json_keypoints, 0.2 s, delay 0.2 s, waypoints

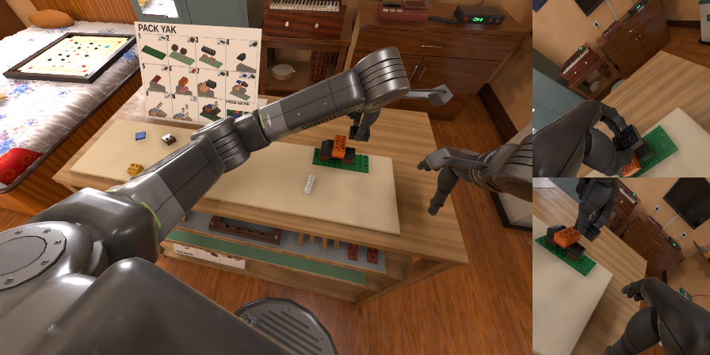R 501 -139 111, 0 0 -100, 97 24 0, 96, tips 15 -12 123, 21 106 124, 4 106 125, -13 107 122, -28 104 102. L 583 41 135, 0 -1 -100, -98 -19 0, 26, tips 15 -26 124, 24 -67 125, 6 -67 125, -10 -43 56, -22 -41 51. Base. Head 28 50. Camera 98 35 533, 51 30 -81, 47 -88 -4
{"right": {"points": [500.8, -139.3, 230.6, 444.8, -153.3, 110.5, 557.4, -125.3, 110.8], "thumb": [15.0, -12.0, 123.1], "index": [21.1, 105.7, 124.2], "middle": [4.0, 106.2, 125.3], "ring": [-12.5, 106.7, 121.6], "little": [-28.1, 104.4, 102.2]}, "left": {"points": [582.1, 41.7, 255.4, 560.3, 36.4, 135.4, 605.2, 45.1, 135.5], "thumb": [15.2, -26.3, 124.1], "index": [23.8, -67.3, 125.2], "middle": [6.3, -66.8, 125.5], "ring": [-9.9, -42.8, 55.8], "little": [-21.7, -41.4, 51.1]}, "base": [0.0, 0.0, 0.000], "head": [0.487, 0.871]}

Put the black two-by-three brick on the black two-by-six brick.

{"right": {"points": [500.6, -138.6, 230.8, 444.8, -152.1, 110.4, 557.6, -125.0, 111.1], "thumb": [14.9, -11.9, 123.1]}, "left": {"points": [583.9, 37.1, 206.6, 569.4, 32.4, 86.5, 600.2, 38.5, 86.7], "thumb": [18.3, -53.5, 115.0], "index": [22.0, -53.5, 121.2], "middle": [5.7, -53.7, 119.9], "ring": [-10.0, -43.0, 55.4], "little": [-21.3, -41.3, 51.2]}, "base": [-0.2, -0.2, 0.000], "head": [0.484, 0.858]}
